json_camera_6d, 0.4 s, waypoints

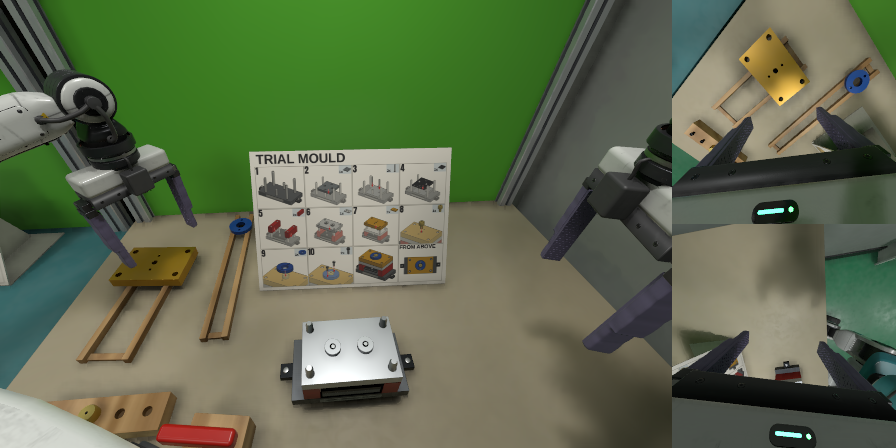R 305 85 349, 0 77 64, -22 63 -75, 128. L -340 29 532, 1 77 64, 51 -55 66, 119. Base. Camera 510, 0 -77 -64
{"right": {"position": [0.305, 0.085, 0.349], "rotation": [0.976, 0.141, -0.166, -0.218, 0.626, -0.749], "gripper": 0.128}, "left": {"position": [-0.340, 0.029, 0.532], "rotation": [-0.862, -0.321, 0.392, 0.507, -0.554, 0.660], "gripper": 0.119}, "base": [0.000, 0.000, 0.000]}

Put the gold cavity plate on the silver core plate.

{"right": {"position": [0.305, 0.085, 0.349], "rotation": [0.976, 0.141, -0.166, -0.218, 0.626, -0.749], "gripper": 0.128}, "left": {"position": [-0.408, 0.034, 0.579], "rotation": [-0.998, -0.042, 0.044, 0.061, -0.642, 0.764], "gripper": 0.119}, "base": [0.000, 0.000, 0.000]}
